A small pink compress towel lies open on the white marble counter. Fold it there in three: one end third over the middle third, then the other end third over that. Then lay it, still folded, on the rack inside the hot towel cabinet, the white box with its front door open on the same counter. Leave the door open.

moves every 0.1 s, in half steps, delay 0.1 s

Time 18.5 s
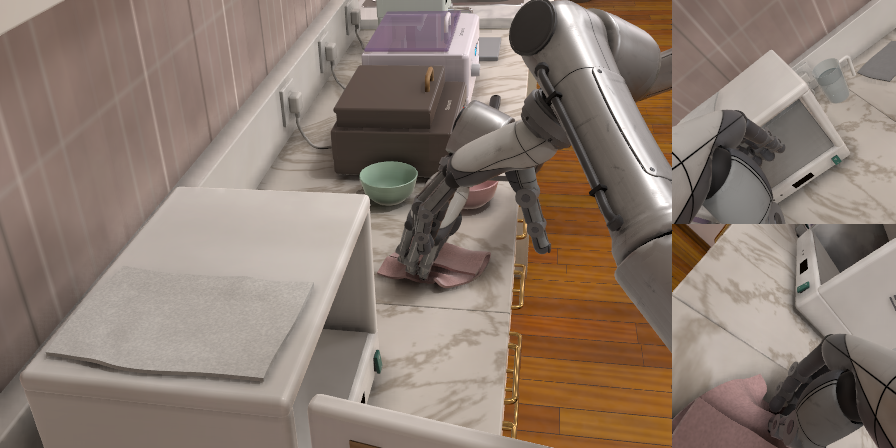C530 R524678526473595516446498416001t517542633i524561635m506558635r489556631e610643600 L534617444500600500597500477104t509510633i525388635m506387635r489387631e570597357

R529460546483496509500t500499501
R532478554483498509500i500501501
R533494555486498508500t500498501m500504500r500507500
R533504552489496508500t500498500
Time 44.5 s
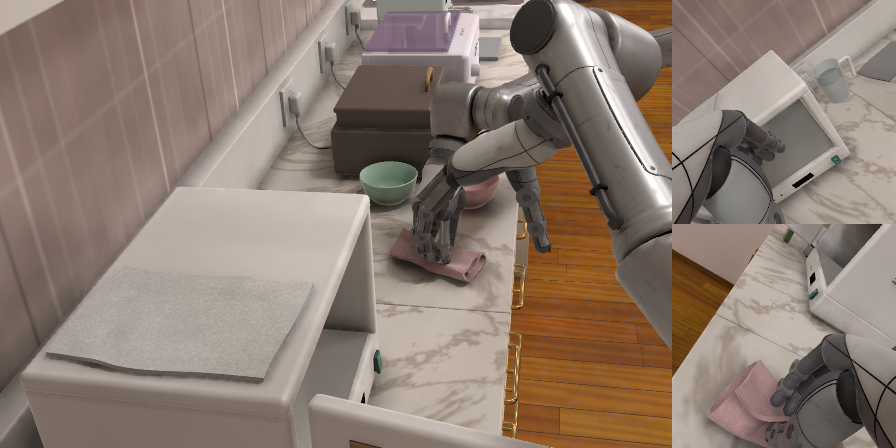C530 R533679535500600501453501412013t516536635i525566636m506565636r489565631e613630611 L534617444500600500597500477104t509510633i525388635m506387635r489387631e570597357

Rt501511496i499492497m500496498r500494500
Rt502522492i498487495m500493497r500494500
Rt502523491i498487495m500492497
Rt501517494i499491497
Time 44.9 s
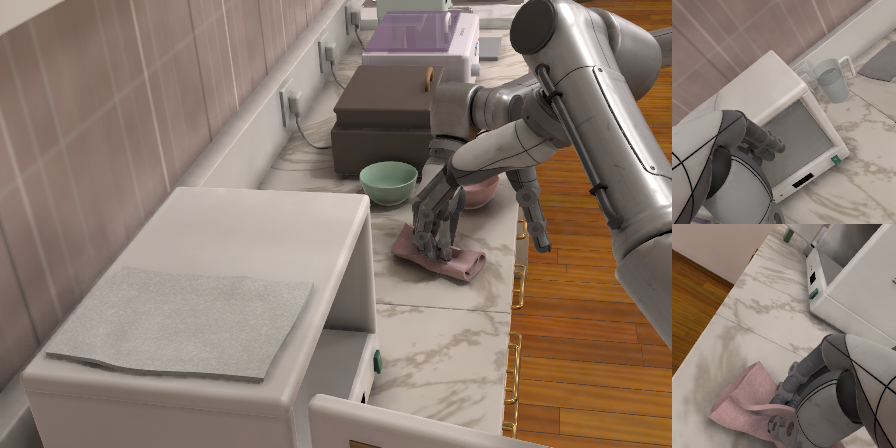C530 R533679535500600501453501412002t517543633i524561634m506562635r489559632e613630611 L534617444500600500597500477104t509510633i525388635m506387635r489387631e570597357

Rt501515494i499492497m500496498
Rt501512495r500498500
Rt500510497i499494498m500496499
Rt500508497i499495498m500497499
Rt500507498i499496499
Rt500505498
Rt500504499i500497499m500498499
R503494499t500503499
R503482502499498502500t500503500i500498500m500499500
R505474507496496503500t500502500i500499500
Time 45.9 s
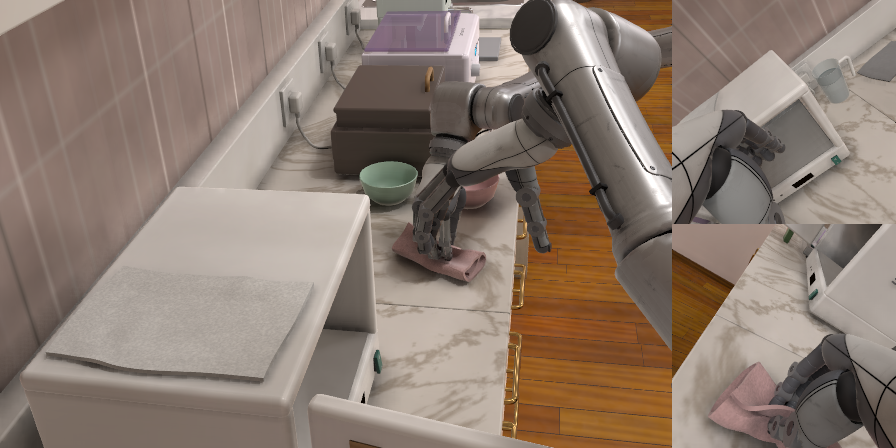C530 R533678535500600501453501412003t517542633i525560634m507561635r489557632e613630611 L534617444500600500597500477104t509510633i525388635m506387635r489387631e570597357

R510476519494496503500
R515484527494496503500r500499500
R516496529497494501500t500501500
R512508527t499500500i500499500r500499500
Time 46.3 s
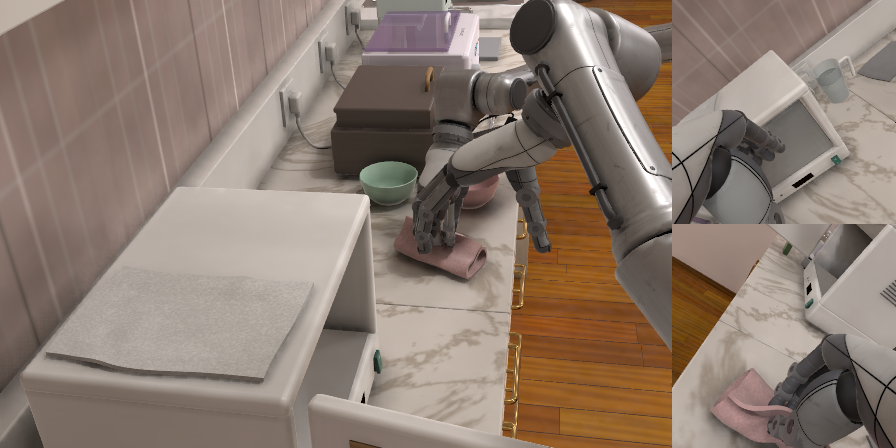C530 R535674540498600497456497410003t517542634i525560635m507561635r489557632e616628614 L534617444500600500597500477104t509510633i525388635m506387635r489387631e570597357

R509516517504498497500
R505516507506500497500
Rr500499500
hold
